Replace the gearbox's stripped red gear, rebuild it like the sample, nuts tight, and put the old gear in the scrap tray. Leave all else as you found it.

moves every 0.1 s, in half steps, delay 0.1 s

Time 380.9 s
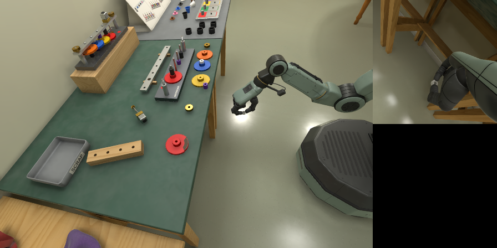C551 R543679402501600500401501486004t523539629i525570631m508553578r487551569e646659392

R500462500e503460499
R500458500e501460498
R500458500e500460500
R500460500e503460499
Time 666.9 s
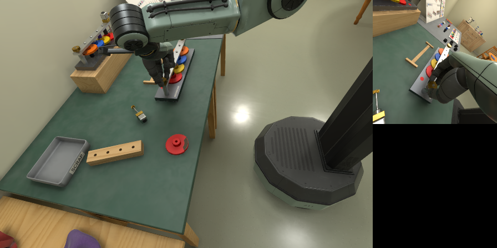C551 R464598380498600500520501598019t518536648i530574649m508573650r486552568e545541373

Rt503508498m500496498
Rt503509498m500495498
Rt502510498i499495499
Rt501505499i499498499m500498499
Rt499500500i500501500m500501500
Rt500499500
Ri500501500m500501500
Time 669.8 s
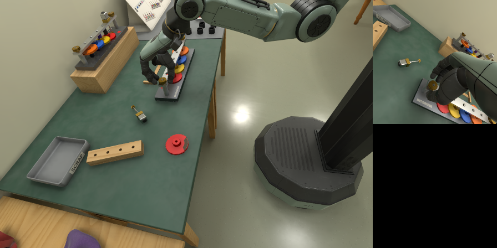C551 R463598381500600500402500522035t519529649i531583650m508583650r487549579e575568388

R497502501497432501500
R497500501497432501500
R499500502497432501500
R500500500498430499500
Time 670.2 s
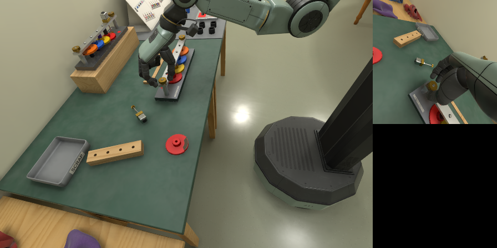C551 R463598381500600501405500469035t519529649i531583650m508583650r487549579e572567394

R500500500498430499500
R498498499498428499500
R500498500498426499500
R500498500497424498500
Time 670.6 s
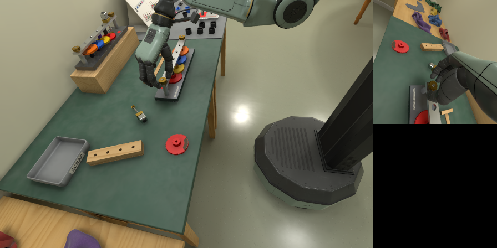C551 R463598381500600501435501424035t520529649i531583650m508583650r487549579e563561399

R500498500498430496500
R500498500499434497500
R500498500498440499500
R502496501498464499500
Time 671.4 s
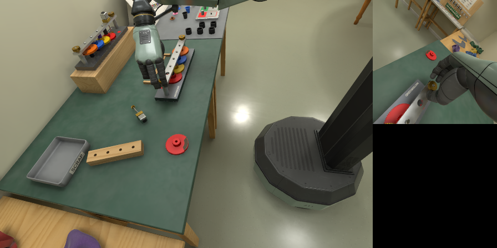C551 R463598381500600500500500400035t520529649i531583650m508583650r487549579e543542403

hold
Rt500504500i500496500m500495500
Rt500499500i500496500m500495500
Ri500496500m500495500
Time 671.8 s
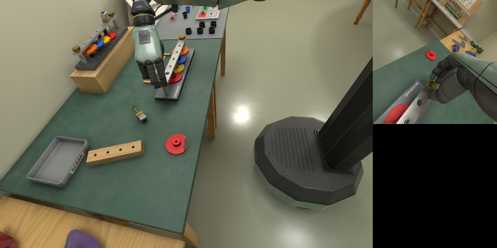C551 R462598381500600500500500400027t520533649i531579650m508578650r487549579e543542403

Ri500496500m500495500
Ri500496500m500495500
R500500500500504500500i500496500m501500500
R502500501500526500500i499496500m500501500
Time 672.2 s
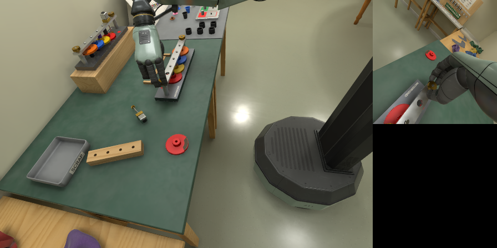C551 R462598380500600500500500400023t520532649i531574650m508573650r487549579e543542403

R501500503500550500500t500502500i499500500m500499499
R502500501500560500500t500506499i499498499m499496499
R499500502500568500500t501511498i499496499m500493498r500500497
R499502502500574500500t501513497i499494498m500492497
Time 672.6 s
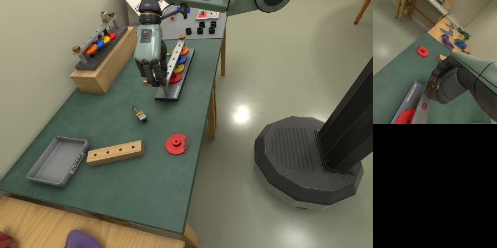C551 R463598381501600500469500405021t519533649i531573650m508574650r487549579e552552402

R500502500502574501500r500500496
R500502500502572501500t502512497i499494498r500500497
R500502500500572500500m499492497r500500497
R502502501500570500500r500500497
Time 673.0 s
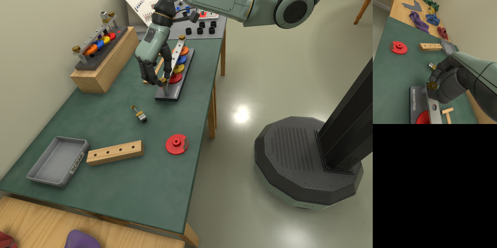C551 R463598381501600500422500437019t518534648i531572650m509573650r487549575e566563398

R502502501500570500500i499495499r500501497
R501502503500570500500t505511498r500501497
R502502501502568501500t506511497i499495498r500501497
R501502498503568499500i498494498r500501497
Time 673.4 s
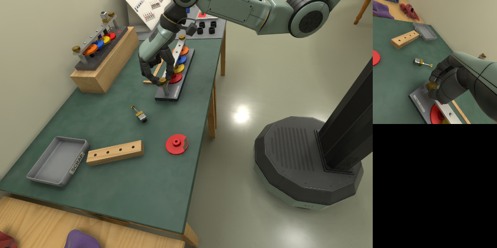C551 R463598381500600498401500486018t517535648i531572650m508572650r487550571e574568393

R501500498501570498500
R500500500501570498500
R502502501501570498500t507511498i499495498r500501499
R503500499501564498500
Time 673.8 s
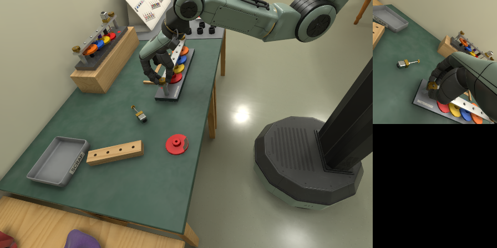C551 R463598381500600499407500538019t516534648i531571650m508573650r487551568e573567387

R502500497500546500500
R501500498503530499500
R501500498501526498500
R501500498500526500500
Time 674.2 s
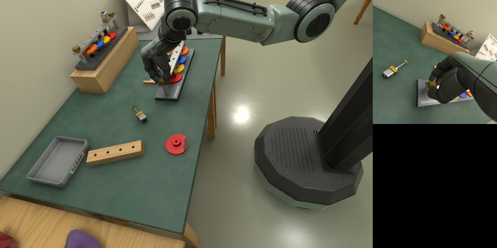C551 R463598381499600499428500569018t519535648i531572649m508573650r486551568e569564382

R502500501500526500500
R502500501499526497500
R501500498500494500500
hold
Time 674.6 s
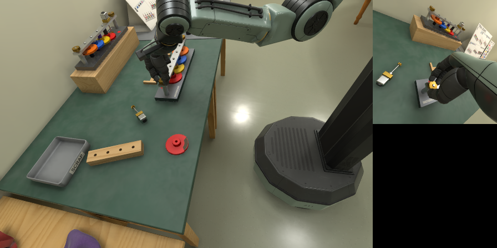C551 R463598381499600499443500582019t518535648i531572649m508573650r486551568e565561380

Rt507511497m499491496
R500500500
hold
Rt506515497i498493498m500490496
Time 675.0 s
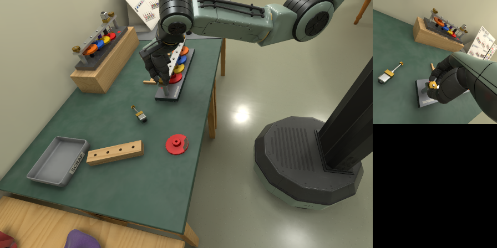C551 R463598381499600499436500577019t519535648i531572649m507573650r486551568e567563380

Rt506522493i497489496m500486493
R500500500500502500500t506523493
R501500498500506500500i498488496m499485493
R501500498500508500500
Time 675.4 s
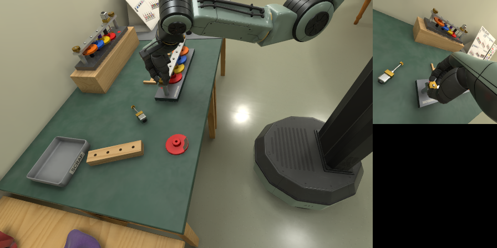C551 R463598381499600499436500577018t519535648i531572649m508573650r486551568e567563380

R501500498500506500500
R500500500500506500500
hold
R500500500500498500500t508524492
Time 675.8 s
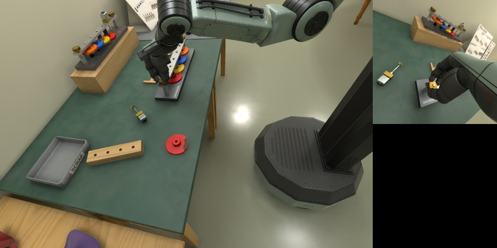C551 R463598381498600499440500580017t518535648i531571649m507573650r486551568e566562380

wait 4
Rt505514496i498494498m500491496
Rt501502500i500499500m500498500
Rt500499500i500501500m500501500
hold
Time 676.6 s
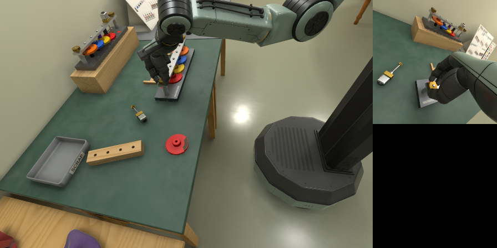C551 R463598381498600499439500579019t518534648i531571650m507573650r486551568e567562380

Rt501500500i500501500
Rt501500500i500501500m500501500
Rt501496500i500504500m500504500
Rt501492500i500511500m500510500r500498505
Rt501493500i499511500r500499506
Rt501498500i499507500m501505500r500499506
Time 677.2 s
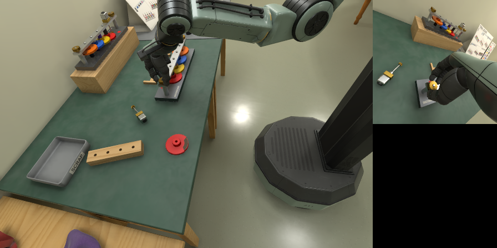C551 R463598381498600499439500579029t519530649i532577650m507579650r487551569e567562380

Rt500502500r500499506
Rr500499506
Rr500499505
hold
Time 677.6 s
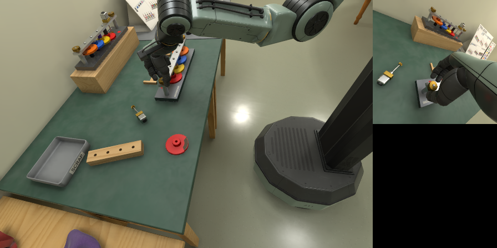C551 R463598381498600499439500579037t519528649i531584650m508584650r487549577e566562380

hold
R501490498
R503480499
R502468501
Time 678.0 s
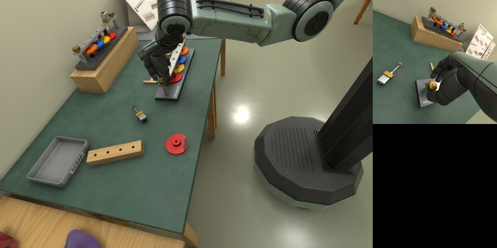C551 R463597381498600499439500579037t519528649i531584650m508584650r487549580e566562380

R501460503
R498458499
R494462494501498498500
R493472488507488497500
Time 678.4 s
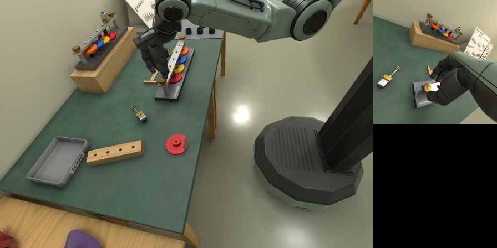C551 R464589381498600499439500579037t519528649i531584650m508584650r487549580e565561380

R491484485510476495500
R490492482513470494500
R490498479513468494500
R490502479514468493500
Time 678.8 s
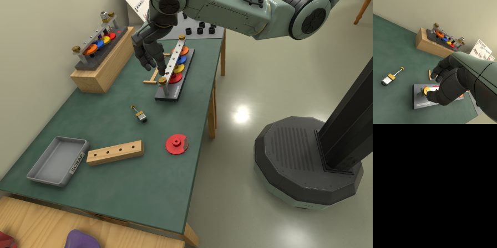C551 R462585378501600506427497569037t519528649i531584650m508584650r487549580e563559378

R489504481513470494500
R489504481513470494500
R489502481513470494500
R487500480513470494500
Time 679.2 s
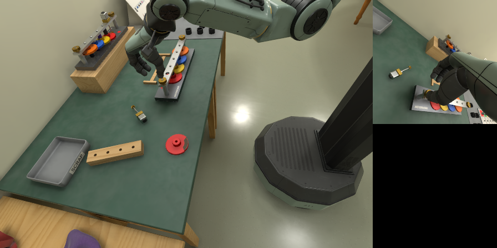C551 R459585374504598518413495549037t519528649i531584650m508584650r487549580e563559376

R487500480513470494500
R489502481513470494500
R490502482513470494500
R491502480512470493500
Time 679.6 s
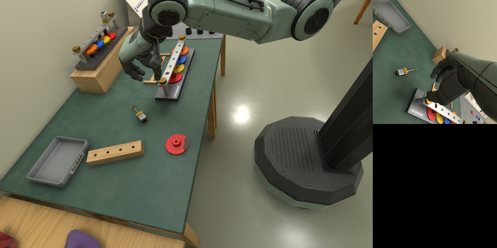C551 R456585370503596529404495526037t519528649i531584650m508584650r487549580e562558375

R491502477512470493500
R491504477512468496500
R490508479514470497500t500499500i500501500m500501499
R493514478514470500500
